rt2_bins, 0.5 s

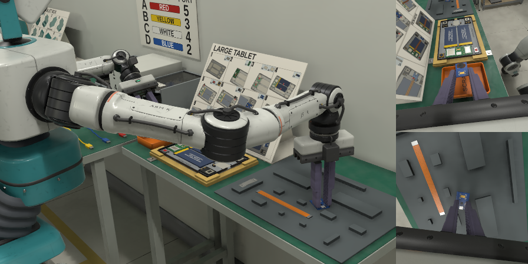R 486 -547 17, 0 0 -100, 84 -54 0, 16. L 536 83 61, -11 -75 -66, -99 14 0, 31. Base. Camera -445 -1085 654, 65 65 -39, 69 -72 -7

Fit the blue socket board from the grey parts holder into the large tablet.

0 127 129 125 128 128 130 240 128 128 128 128 128 128 203 128 128 128
